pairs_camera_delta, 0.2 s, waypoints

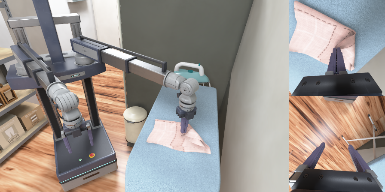R -275 219 745, 0 83 56, 89 -25 38, 80. L 188 165 825, 2 85 53, 95 -18 24, 1. Camera 1509, 0 -83 -56

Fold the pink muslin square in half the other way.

R: position x=+0 y=+0 z=+0 rotation rx=+0.0 ry=+0.1 rz=-0.1 | L: position x=-38 y=+6 z=-9 rotation rx=+1.5 ry=+1.5 rz=+2.3 grip=-1
